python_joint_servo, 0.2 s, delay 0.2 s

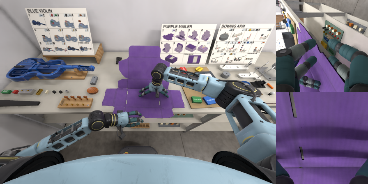R joints 70 32 -86 91 72 -84 -29, 479 -108 -4, 0 0 -100, 2 100 0, 112, tips 18 -95 112, 19 95 112, -19 95 112, -19 -95 112. L joints -2 50 -44 135 57 -38 -30, 295 -3 26, 19 -83 -51, -12 50 -86, 20, tips 19 18 131, 19 -18 131, -19 -18 131, -19 20 132. Torso joints 702. Base. Head 0 55. Camera 122 1 541, 57 0 -82, 0 -100 0
right.servo_j([1.217, 0.552, -1.496, 1.593, 1.263, -1.463, -0.502])
right.gripper.move(0.112)
right.move_thumb(0.018, -0.095, 0.112)
right.move_index(0.019, 0.095, 0.112)
right.move_middle(-0.019, 0.095, 0.112)
right.move_ring(-0.019, -0.095, 0.112)
left.servo_j([-0.039, 0.879, -0.770, 2.350, 0.994, -0.659, -0.517])
left.gripper.move(0.020)
left.move_thumb(0.019, 0.018, 0.131)
left.move_index(0.019, -0.018, 0.131)
left.move_middle(-0.019, -0.018, 0.131)
left.move_ring(-0.019, 0.020, 0.132)
torso.move(0.702)
base.move(0.000, 0.000, 0.000)
head.move(0.001, 0.959)

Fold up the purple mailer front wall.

right.servo_j([1.206, 0.549, -1.505, 1.581, 1.256, -1.450, -0.510])
right.move_thumb(0.018, -0.093, 0.114)
right.move_index(0.019, 0.094, 0.112)
right.move_middle(-0.019, 0.093, 0.113)
right.move_ring(-0.019, -0.094, 0.112)
left.servo_j([0.171, 0.836, -0.742, 2.369, 1.119, -0.898, -0.462])
left.gripper.move(0.019)
left.move_index(0.019, -0.016, 0.131)
left.move_middle(-0.019, -0.017, 0.131)
left.move_ring(-0.019, 0.017, 0.130)
